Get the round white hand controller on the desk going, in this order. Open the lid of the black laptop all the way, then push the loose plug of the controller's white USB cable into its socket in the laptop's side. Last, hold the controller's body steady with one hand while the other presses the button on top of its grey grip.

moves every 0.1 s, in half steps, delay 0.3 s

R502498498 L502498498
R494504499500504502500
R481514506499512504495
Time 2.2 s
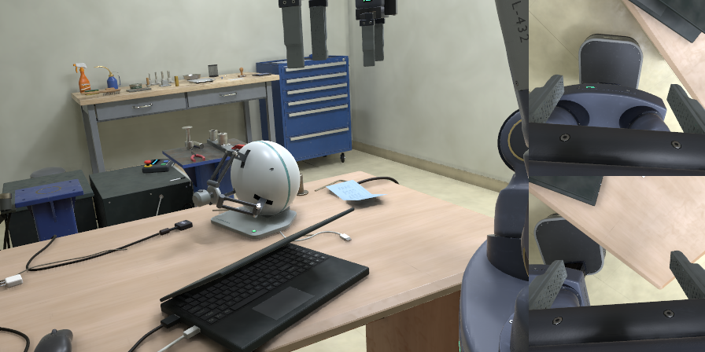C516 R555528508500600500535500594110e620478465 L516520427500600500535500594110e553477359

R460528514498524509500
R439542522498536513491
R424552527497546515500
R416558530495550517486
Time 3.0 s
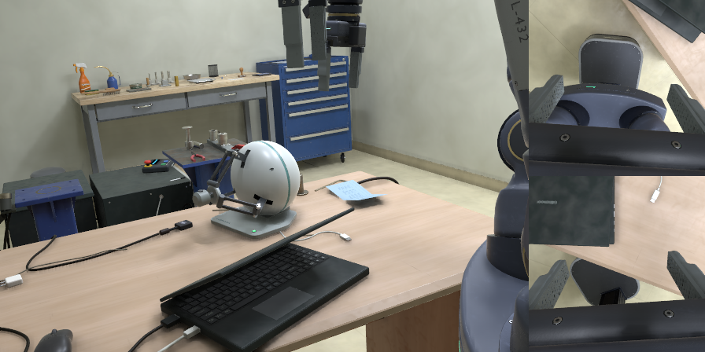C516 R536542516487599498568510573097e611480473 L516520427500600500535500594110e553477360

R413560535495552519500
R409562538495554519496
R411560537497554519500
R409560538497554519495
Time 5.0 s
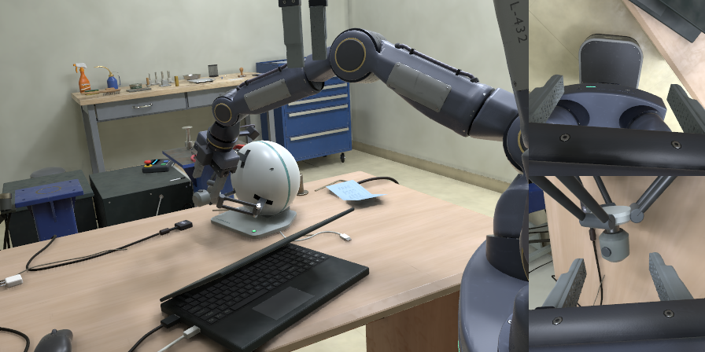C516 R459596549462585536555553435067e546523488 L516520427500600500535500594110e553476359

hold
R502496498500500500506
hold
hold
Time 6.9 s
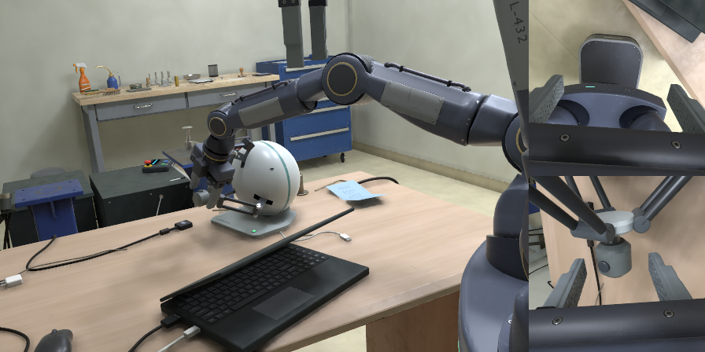C516 R456605553462585537556553436065e542533490 L516520427500600500535500594110e553477359

hold
hold
R502496498500500502468
hold
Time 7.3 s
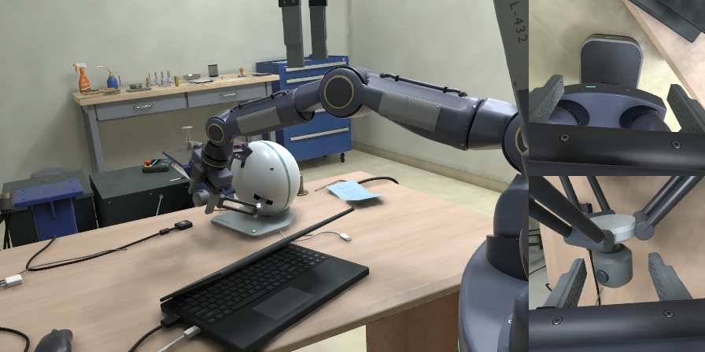C516 R454608554462585537556553436065e541539491 L516520427500600500535500594110e553477359

hold
hold
hold
hold
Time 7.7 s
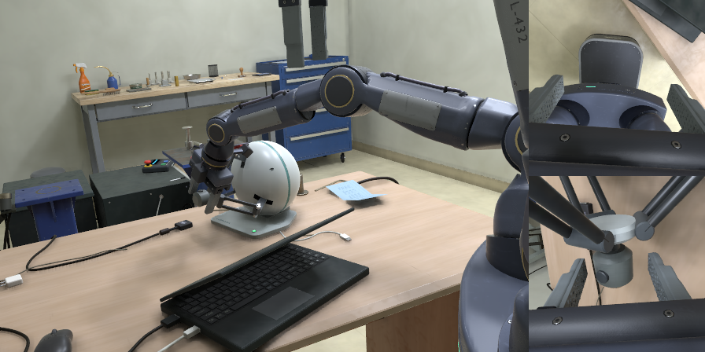C516 R454608554461585537555553436057e541538491 L516520427500600500535500594110e553477359

hold
R502498498500500500495
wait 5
R511498494
R523498492 L502502498500500500460
R537496489 L498516498503502504460
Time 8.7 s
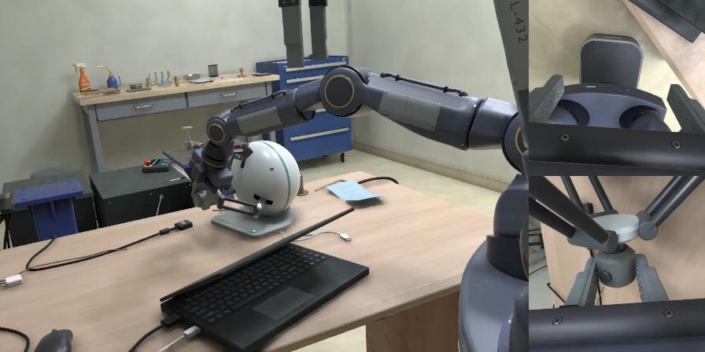C516 R454608554461585537555553436037e541538491 L516520427500600500535500594110e553477359

R544496487500498498500 L494534501505506507460
R554496486500490498500 L487558505508510511500
R560496483500482498500 L481578510511512514460
R562498482500474498500 L478592512512514518460
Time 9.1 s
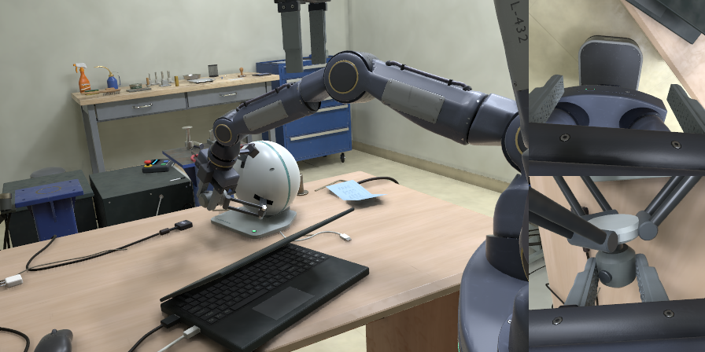C516 R459608553461584537555553436037e543532491 L516522427499600501536500593109e553476359

R562500482500470498500 L476600515512514520460
R564500484500470498500 L474606515514516520460
R566498492499470496500 L474602515514516520460
R568498491499468496500 L474604515514516520469
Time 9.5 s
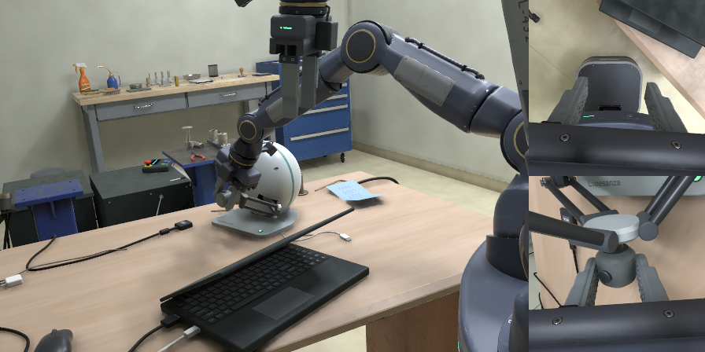C516 R470608549455584531563554445037e553520494 L511539430488599508545498589052e554476355

R568500493501468496500 L475604517514516520500
R566500494502470498500 L474604515514516520500
R564498494502468498500 L474602515514516520500
R566498494502468498500 L476602515514516522500
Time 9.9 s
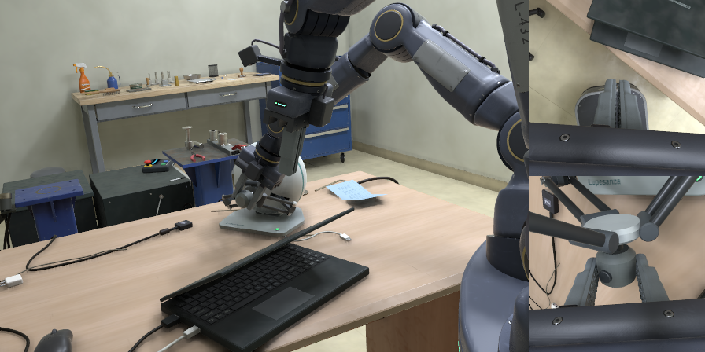C516 R483608546449584519574554461037e568514502 L506562433477595519555497583000e552476356

R566498494502468498500e571510529 L477600517514514520500
R568500493501468496500e568512526 L478596514512514518500
R564500494501470496500 L480582512511512516500
R558500493502472498500 L485562507509510513500
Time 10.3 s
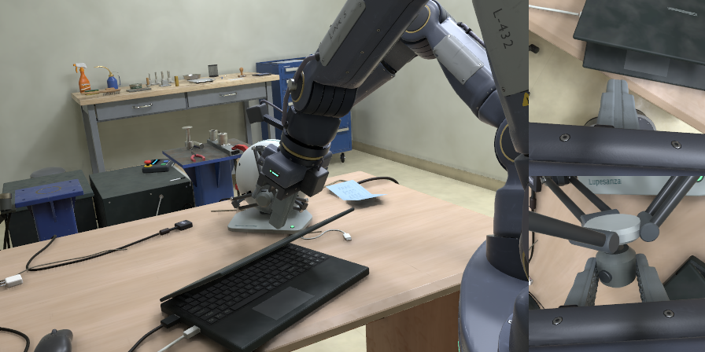C516 R495607544446584507581554479037e583514509 L500584437466589531565498576000e549479365

R551498492502476498500 L491540504506506509500
R537498493501484496500 L496516501503504506500
R528498497501488496500
R518498499
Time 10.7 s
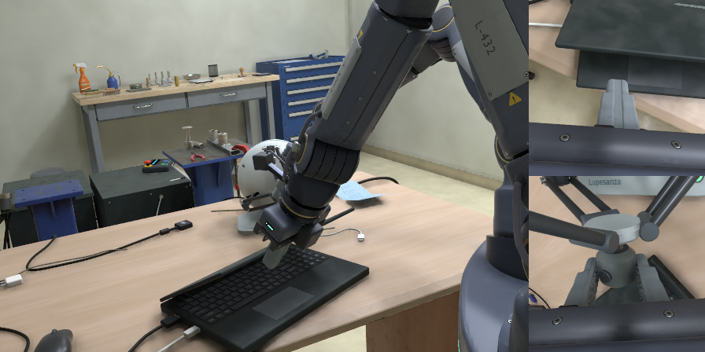C516 R507608543446584496584554497037e597516514 L497599440461583540571500571000e551485384

hold
hold
hold
R506500501502500498500
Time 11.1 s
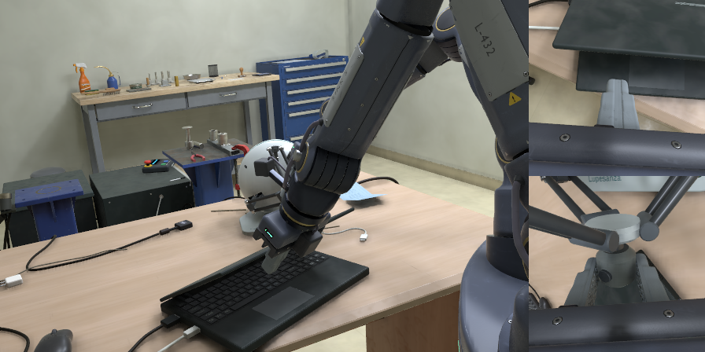C516 R510607542446584493584554503037e601517515 L496601440460582541572500570000e552487388

hold
L501498496
hold
hold
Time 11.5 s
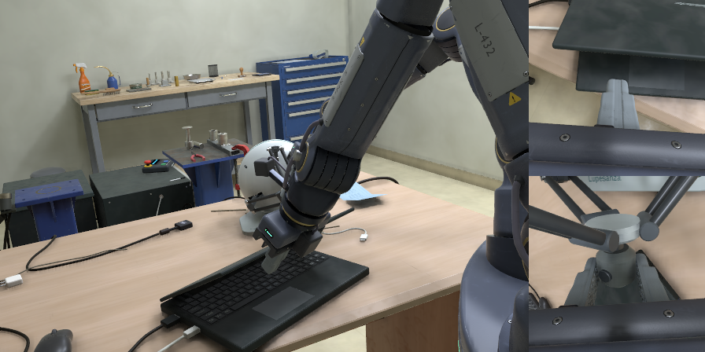C516 R511608542446584493584554503037e601517515 L496601440460582541572500570000e552487388

hold
R502498498500500500500
hold
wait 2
R502498498
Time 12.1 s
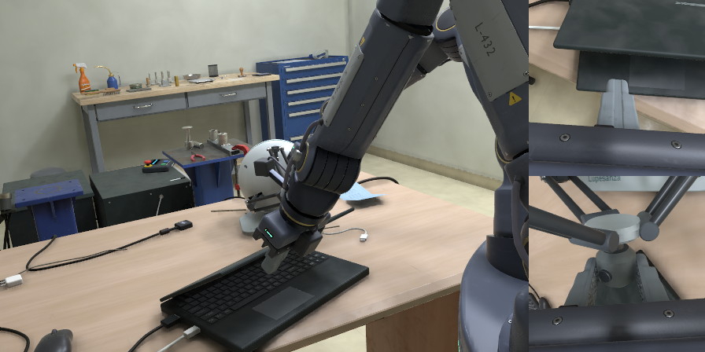C516 R510608542446584493584554503037e601517515 L496601440460582541572500570000e552487387

hold
hold
hold
hold
R502498500500500500519
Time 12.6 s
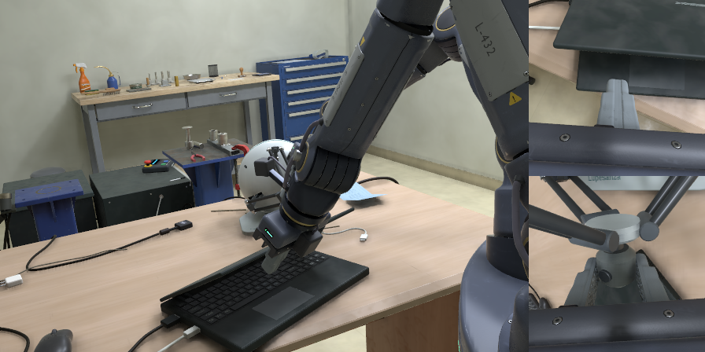C516 R510608541446584493584554503037e601517514 L496601440460582541572500570000e552487387

hold
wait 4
R500496498
hold
hold
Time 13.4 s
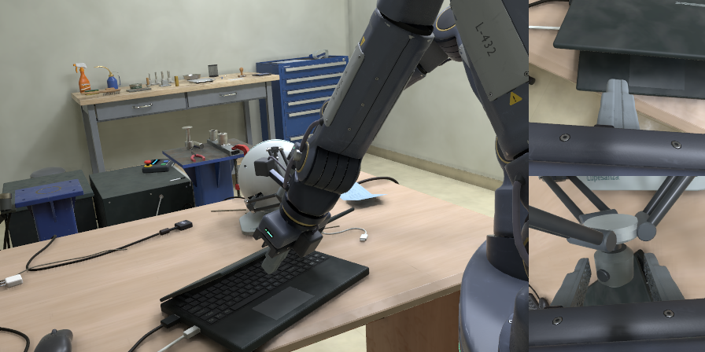C516 R511608542446584493584554503056e601517515 L496601440460582541572500570000e552487387

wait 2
R513486502502500498500 L493510507
R523472506 L483522517
R534454506500500498500 L474530525
R545446502499502496497 L467530531
R569462497499512482507 L469506530502500502500
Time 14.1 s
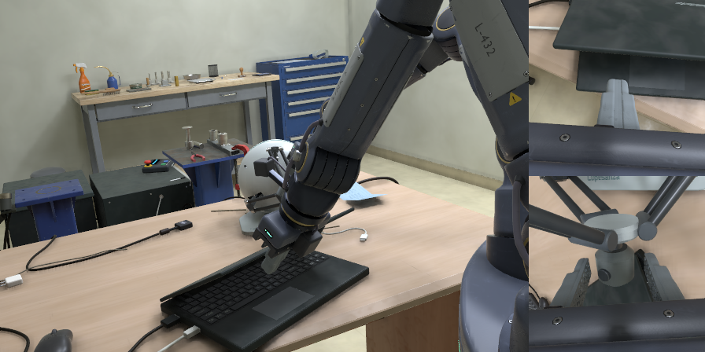C516 R511607542447584493584554503056e601516514 L496601441460582541572500570000e551487388

R586492492498522468504 L474476525505500503500
R597520488496528460500 L474452525507500507500
R595544486496530456504 L469438532510500508500
R587564488496530458500 L461430540512500512500
